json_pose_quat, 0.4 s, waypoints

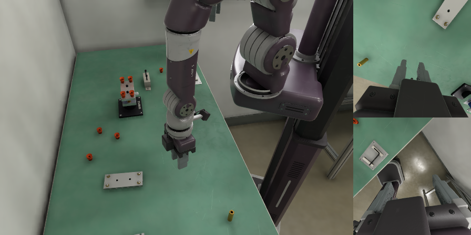R 322 -433 1066, 0 0 -100, 0 -100 0, 94. L 228 360 941, 0 0 -100, 73 -69 0, 28. Base. Camera 74 807 1554, 25 -69 -68, -94 -34 -1
{"right": {"position": [0.322, -0.433, 1.066], "rotation": [0.001, -1.000, 0.000, 0.001], "gripper": 0.094}, "left": {"position": [0.228, 0.360, 0.941], "rotation": [0.001, 0.918, 0.396, 0.000], "gripper": 0.028}, "base": [0.000, 0.000, 0.000]}

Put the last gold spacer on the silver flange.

{"right": {"rotation": [0.000, -1.000, 0.000, 0.000]}, "left": {"position": [0.103, 0.417, 0.931], "rotation": [0.001, 0.978, 0.209, -0.001]}}
